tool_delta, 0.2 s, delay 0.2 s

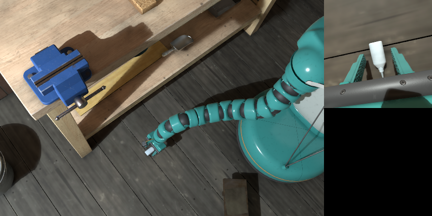R 74 1704 398, -26 94 -22, -63 1 78, 55. Camera 1732, 8 93 36, 100 -8 0

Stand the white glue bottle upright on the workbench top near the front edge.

R499500511500501500497
